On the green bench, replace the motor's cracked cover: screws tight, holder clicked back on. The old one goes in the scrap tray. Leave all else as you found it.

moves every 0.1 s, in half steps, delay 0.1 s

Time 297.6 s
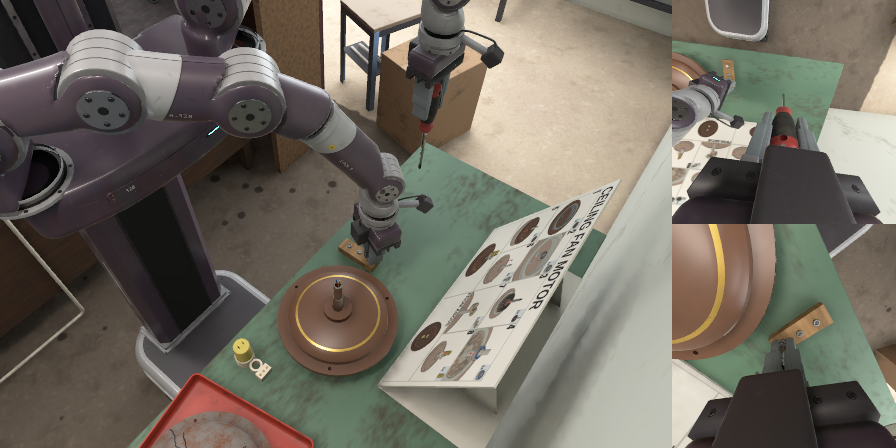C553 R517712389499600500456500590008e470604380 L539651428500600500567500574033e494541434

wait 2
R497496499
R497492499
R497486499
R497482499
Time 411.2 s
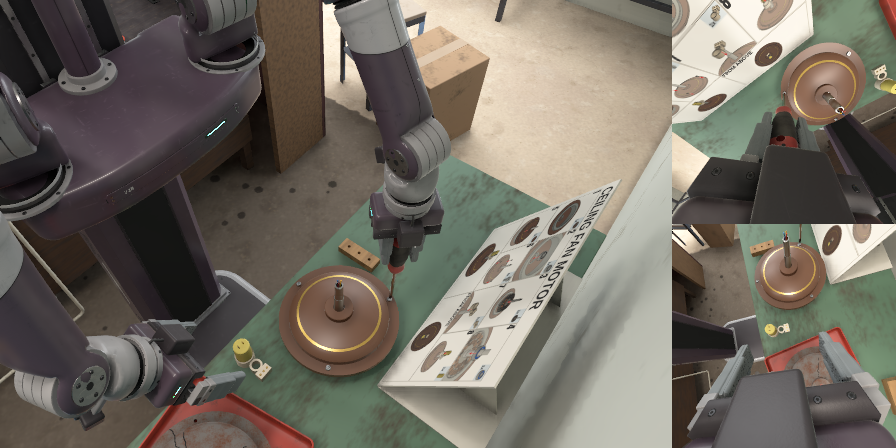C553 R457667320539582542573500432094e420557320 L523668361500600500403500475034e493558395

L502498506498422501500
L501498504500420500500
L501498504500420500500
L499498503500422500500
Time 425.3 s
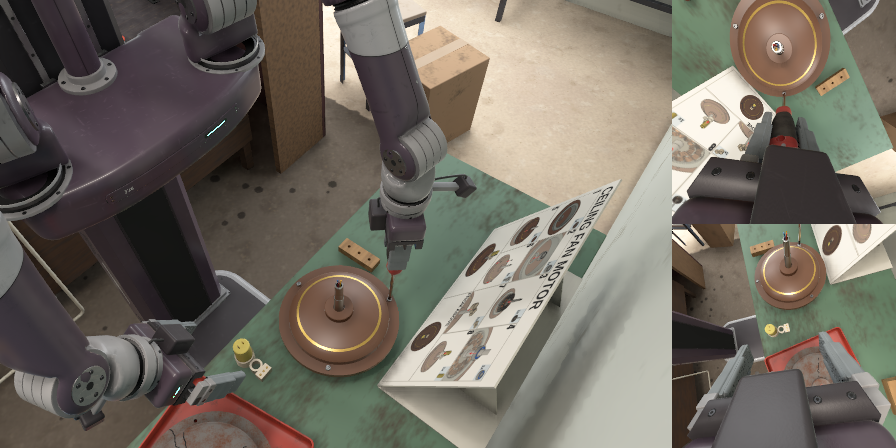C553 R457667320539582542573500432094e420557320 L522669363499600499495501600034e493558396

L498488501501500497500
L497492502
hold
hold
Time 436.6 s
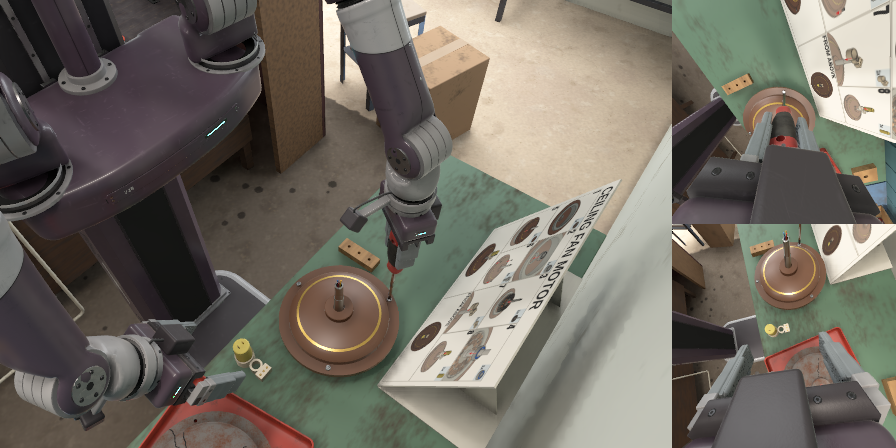C553 R457667320539582542573500432094e420557320 L524668363500600500544500410034e493558396

L496498505499420498500
L496498505499422498500
L499496506498422501500
L499496506498420501500
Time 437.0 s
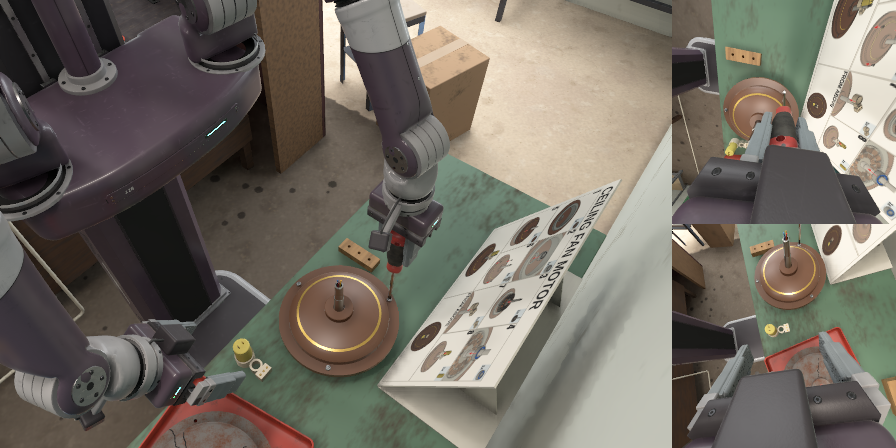C553 R457667320539582542573500432094e420557320 L523668363500600500586500449034e493557396

L497498502500422500500
L497498502500438500500
L498498501500456500500
L499498503500476500500
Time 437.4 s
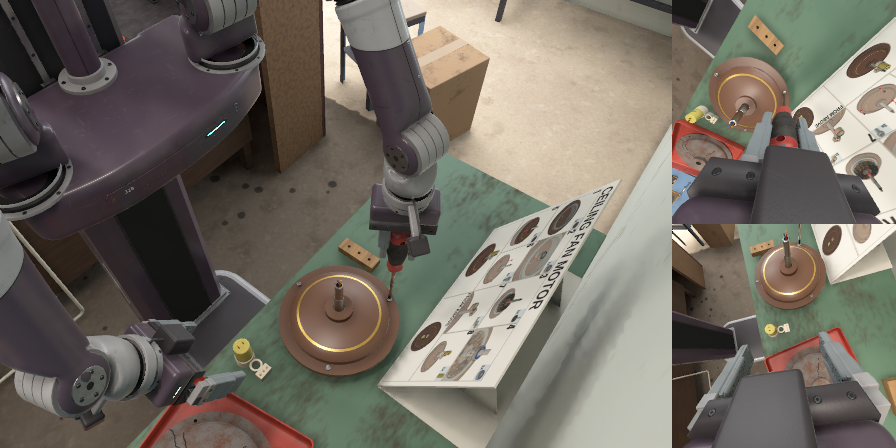C553 R457667320539582542573500432094e420557320 L523668363500600500600500498034e493557396

hold
L499498503500498500500
hold
hold
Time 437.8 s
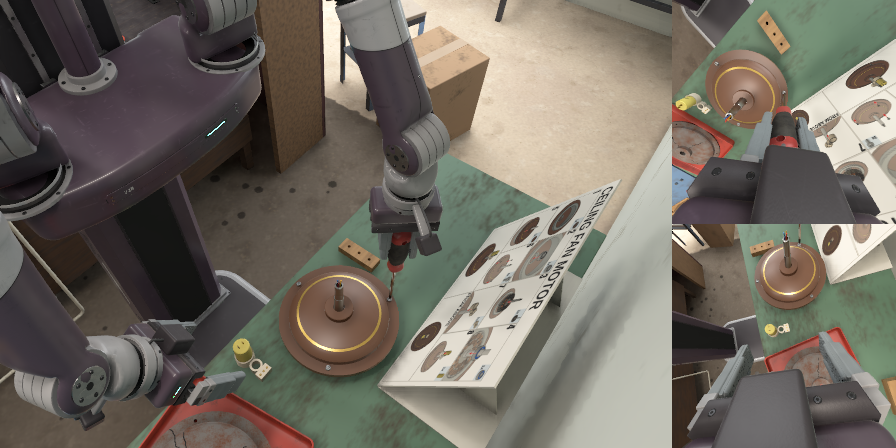C553 R457667320539582542573500432094e420557320 L523668364500600500600500505034e493557396

L500502500500490500500
L500506500500480500500
L497508502499484498500
L498508504499496498500
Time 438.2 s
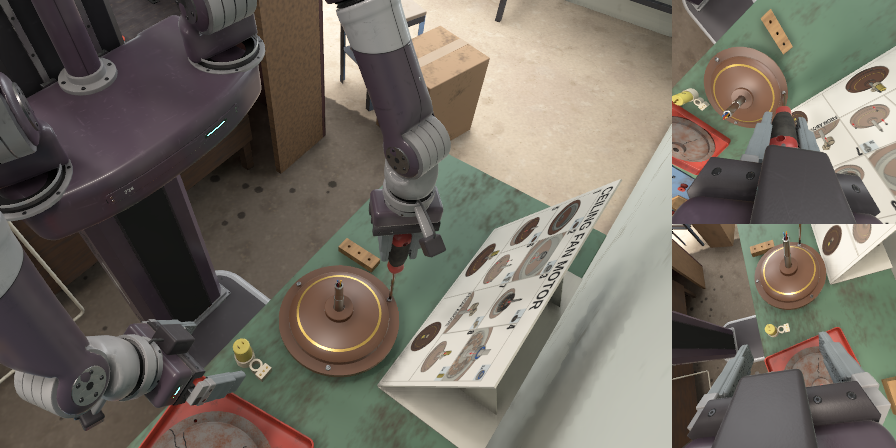C553 R457667320539582542573500432094e420557320 L523669363499600500599501514034e493558396

L499508503499516498500
L503510501500534500500
L503510501500556500500
L501510502499572498500
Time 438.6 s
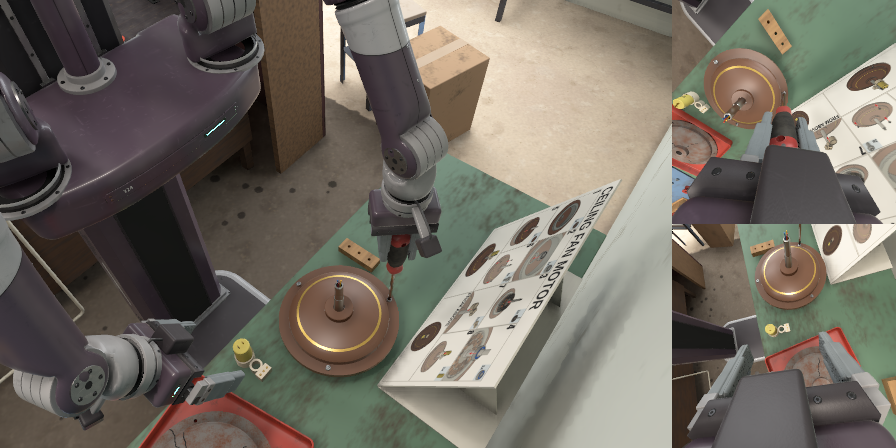C553 R457667320539582542573500432094e420557320 L523670363499600500600501498034e494559395

L501510502499578498500
L499510503499574498500
L499510503499548498500
hold
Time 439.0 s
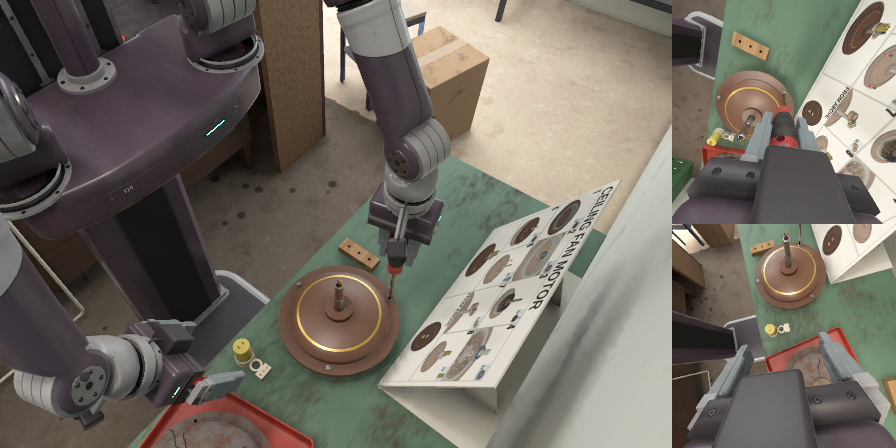C553 R457667320539582542573500432094e420557320 L523670363500600500586500448034e493558395

hold
hold
L501510502500532500500
L498510504499564498500
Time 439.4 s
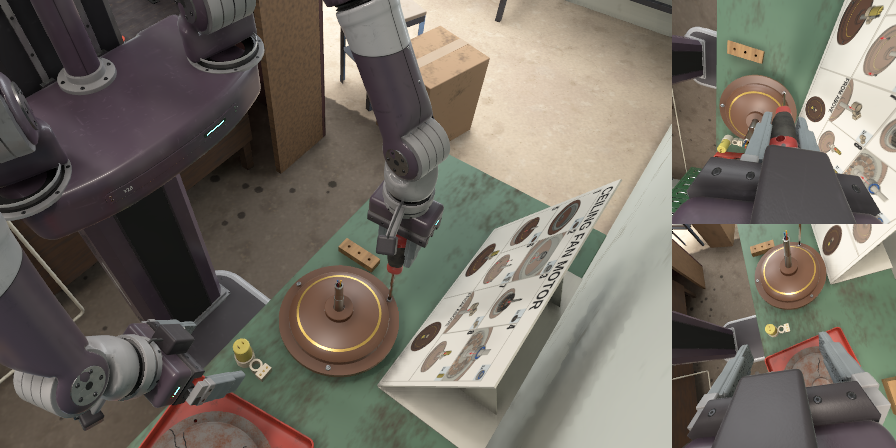C553 R457667320539582542573500432094e420557320 L523670363500600500582500443034e494559395

L499510503499578498500
L500510500500574500500
L499510503500548500500
L498510504
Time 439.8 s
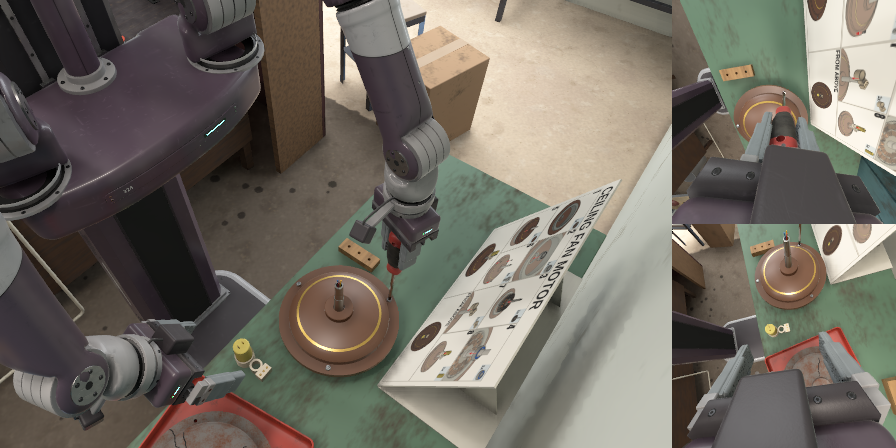C553 R457667320539582542573500432094e420557320 L524670363500600500544500410034e494559395

L499510503500504500500
L499510503500502500500
hold
hold
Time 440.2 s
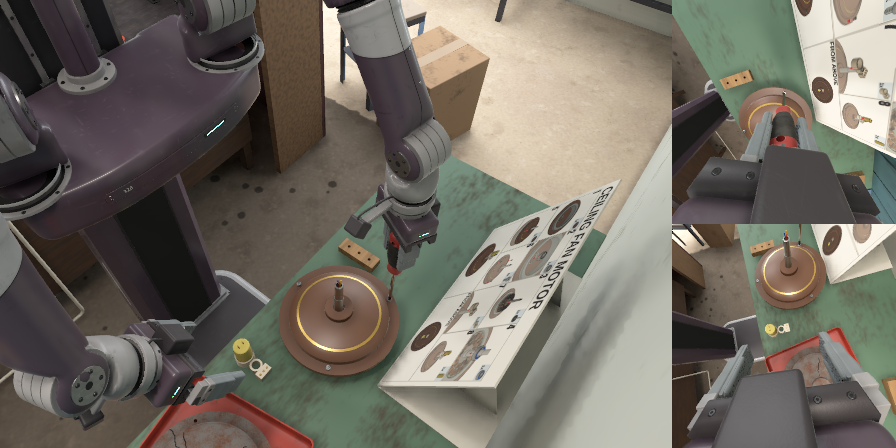C553 R457667320539582542573500432094e420557320 L524670363500600500540500408034e494559395

L498510501500532500500
L500510500500564500500
L500510500500578500500
L498510501499574498500
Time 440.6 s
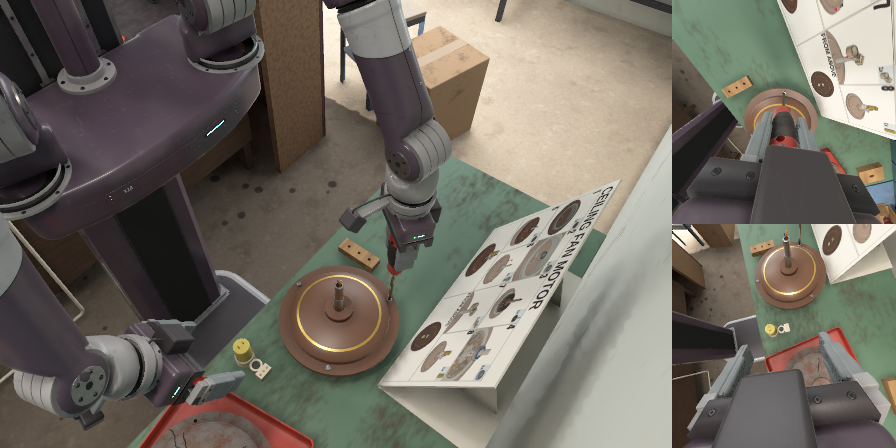C553 R457667320539582542573500432094e420557320 L524670362500600500512500401034e494559395

L498510501499548498500
hold
L499510503
L499510506497502499500
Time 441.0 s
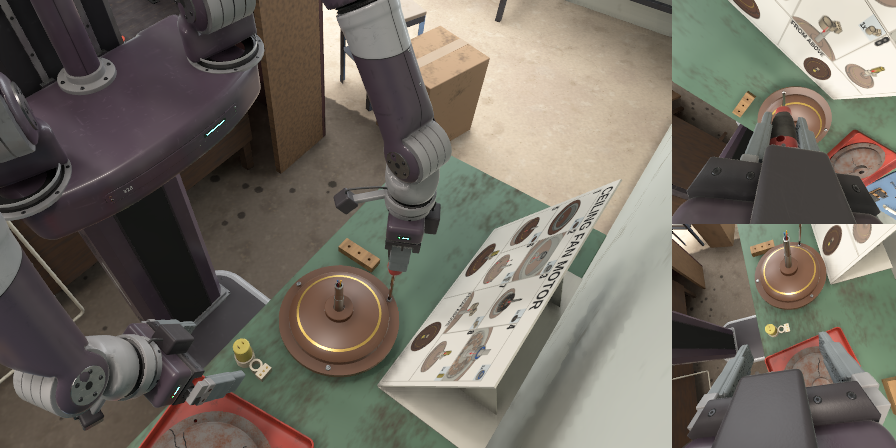C553 R457667320539582542573500432094e420557320 L524670362500600500484500401034e494559395

hold
hold
L501510502500532500500
L500510500500566500500
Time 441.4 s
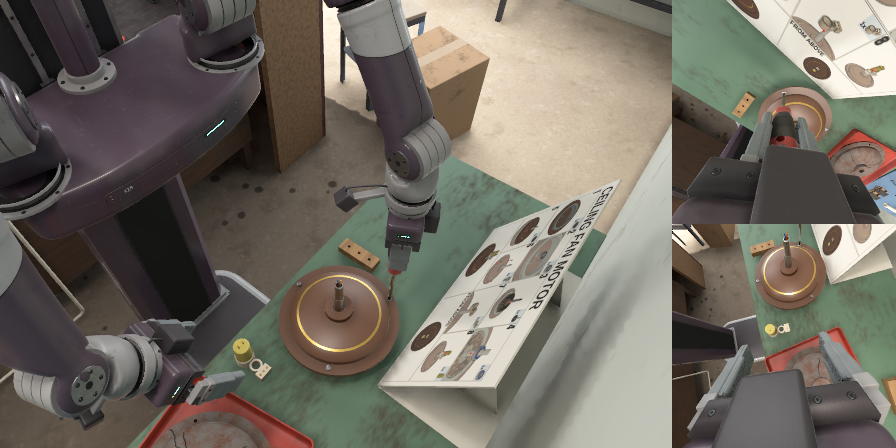C553 R457667320539582542573500432094e420557320 L524670362500600499481499402034e494559395

L497510502499578498500
L498510501499574498500
L500510500500548500500
hold
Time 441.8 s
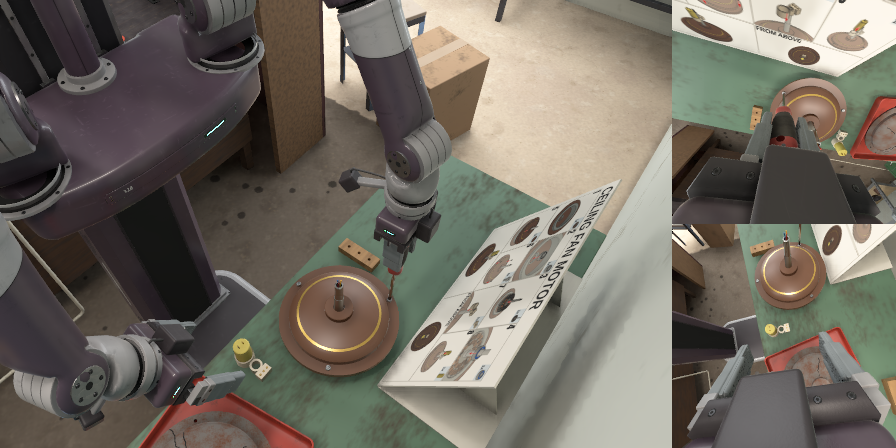C553 R457667320539582542573500432094e420557320 L524670362500600500435499424034e494559395

L498510504499504498500
hold
hold
L499510503500534500500
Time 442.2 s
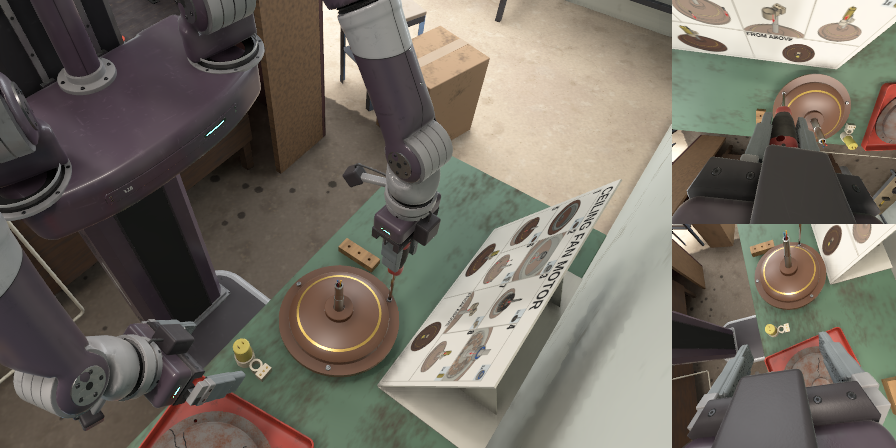C553 R457667320539582542573500432094e420557320 L524670362500600500433500426034e494559395

L498510501500566500500
L494510502501580497500
L494510502501576497500
L499510503500550500500
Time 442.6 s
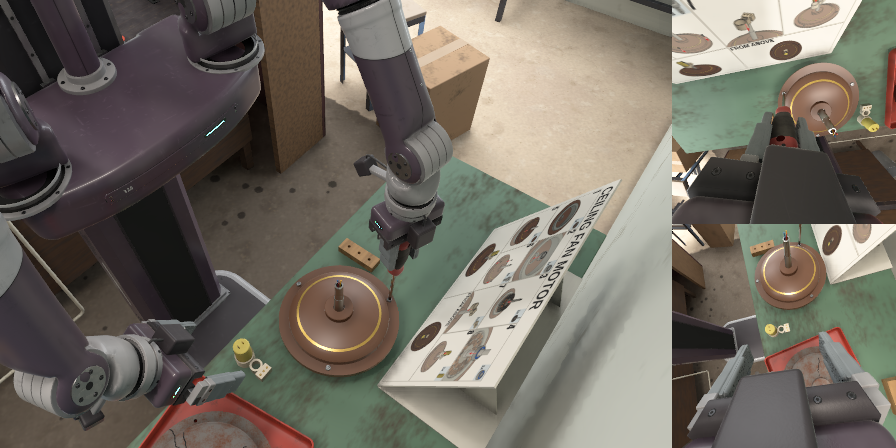C553 R457667320539582542573500432094e420557320 L523670361500600500408500462034e493559395

hold
hold
L498510504
L498510504499508498500
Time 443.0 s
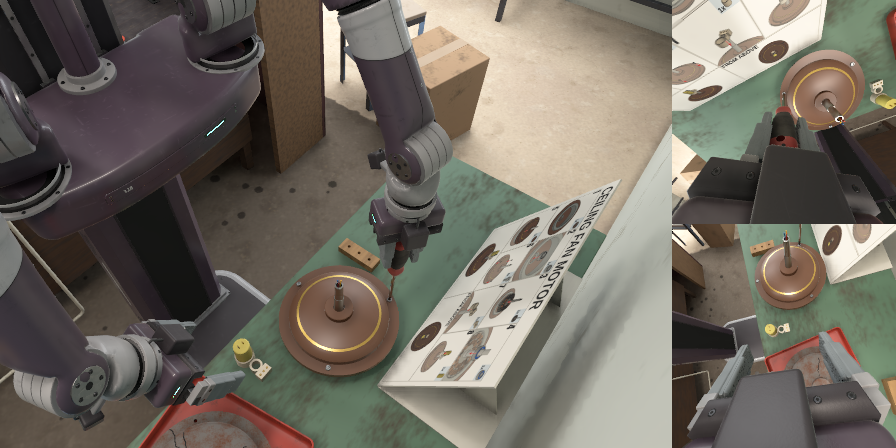C553 R457667320539582542573500432094e420557320 L523670361499600500403499475034e494559395

L496510505499536498500
L496510505499560498500
L497510499502546499500
L498510501502520499500
